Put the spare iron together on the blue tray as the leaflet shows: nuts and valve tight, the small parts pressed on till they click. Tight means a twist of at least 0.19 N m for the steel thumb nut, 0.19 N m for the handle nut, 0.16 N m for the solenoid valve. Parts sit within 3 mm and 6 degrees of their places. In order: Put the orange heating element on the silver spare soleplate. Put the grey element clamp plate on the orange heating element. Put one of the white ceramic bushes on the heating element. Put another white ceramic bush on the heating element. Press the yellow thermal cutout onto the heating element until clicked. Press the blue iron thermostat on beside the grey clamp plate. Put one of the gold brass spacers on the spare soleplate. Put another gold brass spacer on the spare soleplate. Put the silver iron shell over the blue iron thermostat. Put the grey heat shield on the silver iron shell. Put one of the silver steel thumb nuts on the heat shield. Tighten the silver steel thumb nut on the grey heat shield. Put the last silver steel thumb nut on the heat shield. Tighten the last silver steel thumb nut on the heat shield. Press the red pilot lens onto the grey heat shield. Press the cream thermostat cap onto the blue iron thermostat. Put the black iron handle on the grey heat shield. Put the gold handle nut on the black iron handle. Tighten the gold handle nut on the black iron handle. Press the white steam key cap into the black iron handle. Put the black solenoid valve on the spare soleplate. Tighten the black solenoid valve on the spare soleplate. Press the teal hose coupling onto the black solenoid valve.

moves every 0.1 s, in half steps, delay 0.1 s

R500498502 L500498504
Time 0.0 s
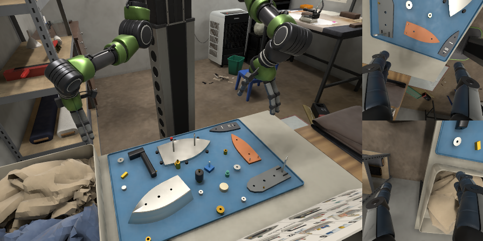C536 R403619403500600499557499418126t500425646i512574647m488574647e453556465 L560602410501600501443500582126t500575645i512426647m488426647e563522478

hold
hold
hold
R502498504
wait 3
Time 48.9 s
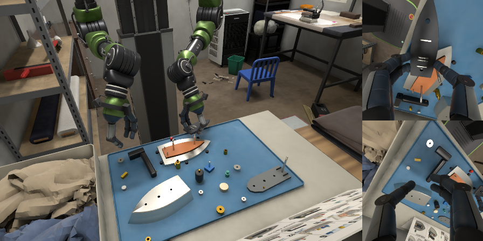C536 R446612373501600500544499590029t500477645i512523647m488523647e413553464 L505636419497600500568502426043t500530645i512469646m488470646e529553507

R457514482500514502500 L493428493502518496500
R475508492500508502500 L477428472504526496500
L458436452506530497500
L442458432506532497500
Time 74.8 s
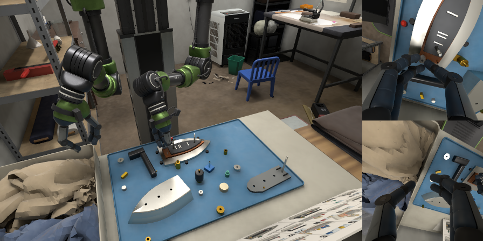C536 R422607367501600500567500574029t500476645i512523647m488523647e419600450 L475640398496600506557507418001t500511645i512487646m488498645e514599481

L502506502
hold
hold
hold
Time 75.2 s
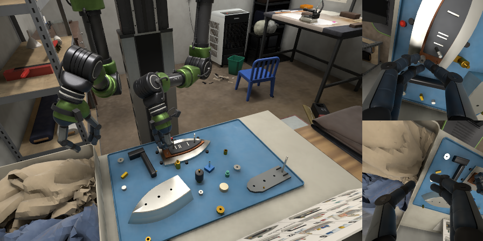C536 R422607367501600500567500574029t500476645i512523647m488523647e419600450 L475641399496600506557507418001t500511645i512487646m488498645e514599481

L500508502
L500518502
L502520502
L502514502
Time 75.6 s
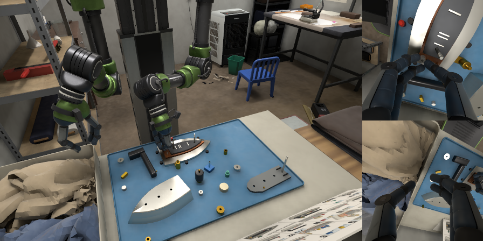C536 R422607367501600500567500574029t500476645i512523647m488523647e419600450 L475644398496600506557507418001t500511645i512487646m488498645e514599482

hold
hold
Lt500496498m500501500
Lt500495498i500507498m500502500
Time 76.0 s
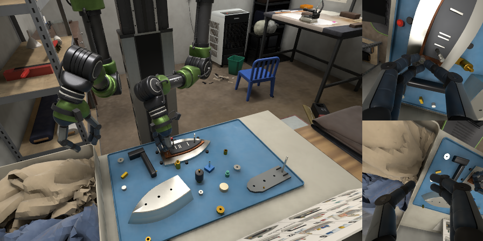C536 R422607367501600500567500574029t500476645i512523647m488523647e419600450 L475644398496600506557507418001t500511645i512487646m488498645e514599482

Lt500494497i500508497m500503499
L502500502t500497499i500505498m500501499
Lt500499500i500502499m500499500
Lt500501500i500499500m500498500
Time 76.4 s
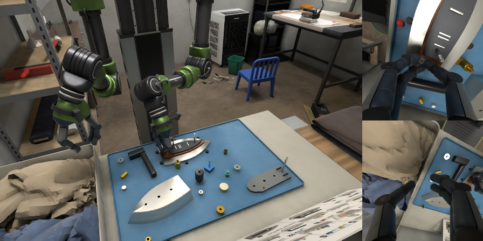C536 R422607367501600500567500574029t500476645i512523647m488523647e419600450 L475644398496600506557507418000t500510645i512486647m488499645e514599482

Lt500503500i500498500m500497500
Lt500504500i500497500m500496500
Lt500505500i500496499m500495500
Lt500508501i500495500m500488501
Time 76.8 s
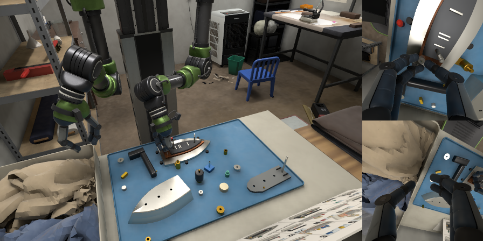C536 R422607367501600500567500574029t500476645i512523647m488523647e419600450 L475644398496600506557507418006t500513644i512483646m488495645e515599482

Lt500509501i500498500m500488501
Lt500509501i500501500
Lt500507501m500495501
L500496500t500506502
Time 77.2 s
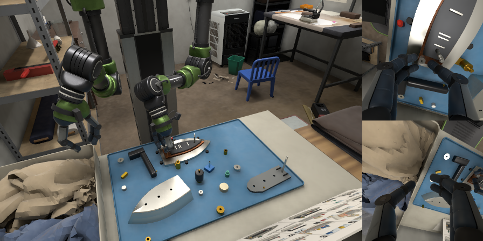C536 R422607367501600500567500574029t500476645i512523647m488523647e419600450 L475644399496600506557507418019t500520644i512482646m488484646e515599482

L502476498t500505502
L507452491
L521432468m500499500
L537426443498500500500t500497500
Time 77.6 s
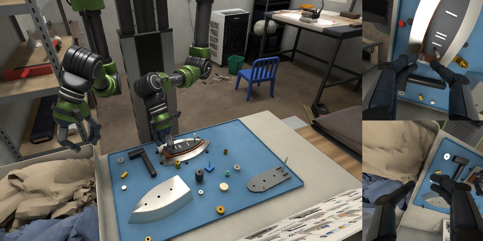C536 R422607367501600500567500574029t500476645i512523647m488523647e419600450 L477636395496600505557507418024t500524646i512483646m488483646e514599480

L554448419t500495499
L563478401
L568502392
L571508388498500498500
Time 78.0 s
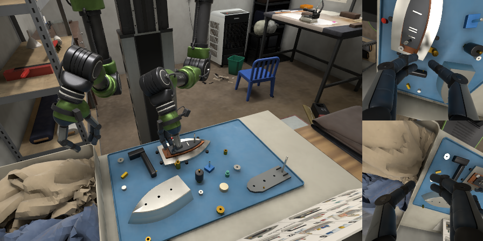C536 R422607367501600500567500574029t500476645i512523647m488523647e419600450 L487632380496600505557507418020t500519645i512483646m488483646e512597469

L571508388t500499500
L571510388496500500500
L572514394496500500500
L569522406
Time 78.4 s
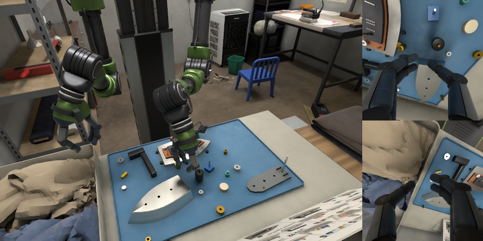C536 R422607367501600500567500574029t500476645i512523647m488523647e419600450 L501635358496600505557506418019t500519645i512483646m488483646e512592455

L555540429
L536554453496500500500
L518550476
L507534493
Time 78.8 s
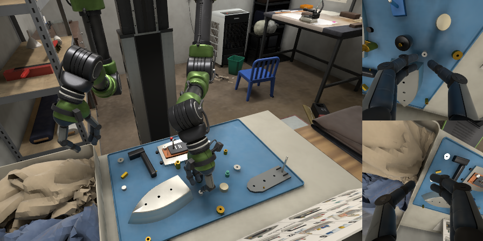C536 R422607367501600500567500574029t500476645i512523647m488523647e419600450 L507642350496600504557505418019t500518645i512483646m488483646e514589448

L500516500
hold
hold
hold
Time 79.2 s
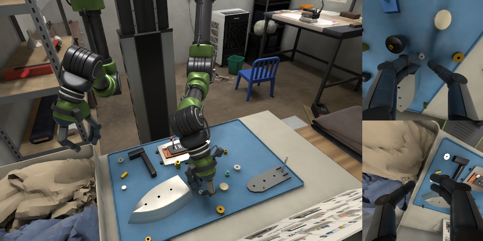C536 R422607367501600500567500574029t500476645i512523647m488523647e419600450 L507644349497600503557505418019t500518645i512483646m488483646e514589448

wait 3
L499508506
L497516510
L499522510
L501518506
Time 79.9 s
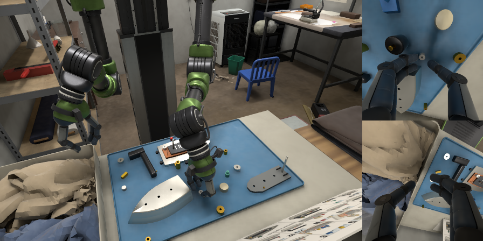C536 R422607367501600500567500574029t500476645i512523647m488523647e419600450 L506646350497600503557505418019t500518645i512483646m488483646e514589449

L502514502
L502510500
L502506500
hold
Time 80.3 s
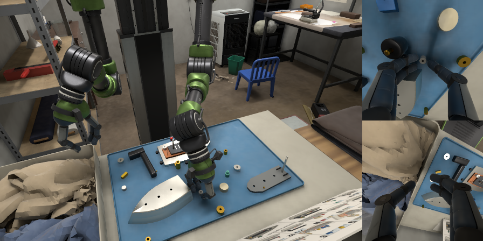C536 R422607367501600500567500574029t500476645i512523647m488523647e419600450 L507649350497600503557505418019t500518645i512483646m488483646e514589449

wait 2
Lt500495500i500504500m500504500
hold
Lt500495500i500504500m500504500
Lt500495500i500504500m500504500
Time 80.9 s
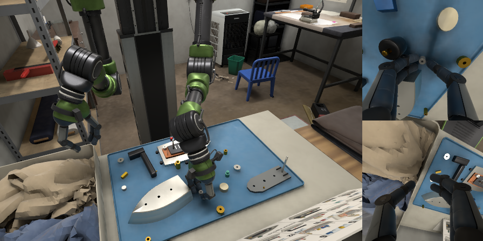C536 R422607367501600500567500574029t500476645i512523647m488523647e419600450 L507649350497600503557504418011t500514645i512486646m488486646e514589449

Lt500495500i500504500m500504500
Lt500497500i500499500m500504500
Lt500500499i500499500m500504500
Lt500501499m500504500
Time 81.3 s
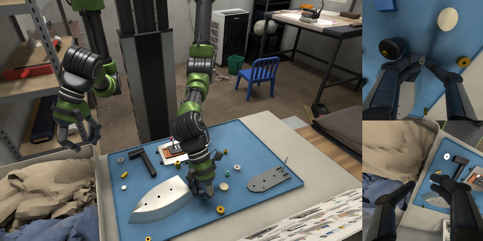C536 R422607367501600500567500574029t500476645i512523647m488523647e419600450 L507649350497600503557504418007t500512646i512486647m488490646e514589449

Lm500504500
Lm500505500
Lt500496499i500504499m500501499
Lt500492497i500507498m500503498
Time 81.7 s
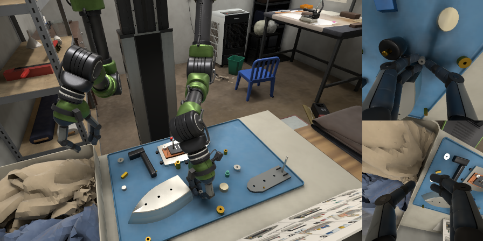C536 R422607367501600500567500574029t500476645i512523647m488523647e419600450 L507649350497600503557505418005t500512645i512486647m488495646e514589449

L500498502t500489496i500509497m500505497
hold
Lt500493497i500510496
Li500511496
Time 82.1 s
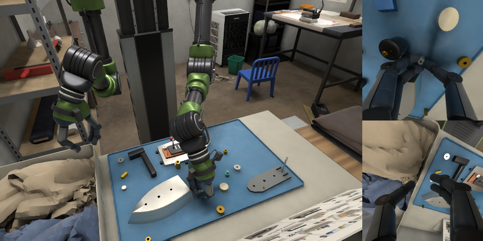C536 R422607367501600500567500574029t500476645i512523647m488523647e419600450 L507649350497600503557505418000t500508644i512486647m488498644e514589449

Lm500502499
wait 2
L502482502
L502462502
L502430504500496498500
L497410512502492498500
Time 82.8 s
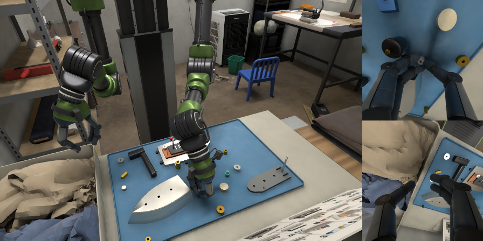C536 R422607367501600500567500574029t500476645i512523647m488523647e419600450 L507645350497600503557504418000t500509644i512486647m488498644e514589449

L479412534502488498500
L458432558502486500500
L442468583502484500500
L435496594504484498500
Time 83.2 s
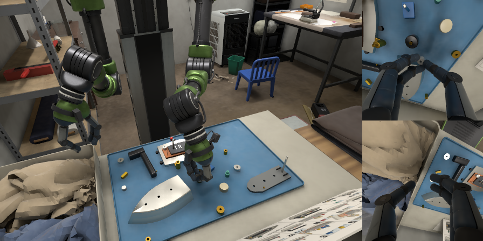C536 R422607367501600500567500574029t500476645i512523647m488523647e419600450 L502632357497600503563504423000t500508644i512486647m488498644e512591453

L432516602504484498500
L432524602504484498500
L430526602504484500500
L431524598504484500500t500494498i500512495
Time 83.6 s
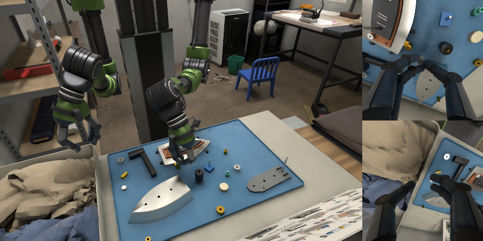C536 R422607367501600500567500574029t500476645i512523647m488523647e419600450 L489635376498600505571505430000t500508644i512486647m488498644e510595465

L440522587502486500500
L451522572502490500500
L469520549502494500500
L481514526
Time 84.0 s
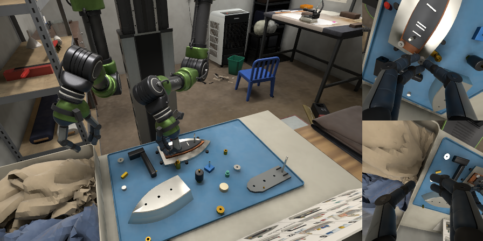C536 R422607367501600500567500574029t500476645i512523647m488523647e419600450 L480639389497600505576505435000t500509644i512487647m488498644e510597472

L493508511
hold
hold
hold
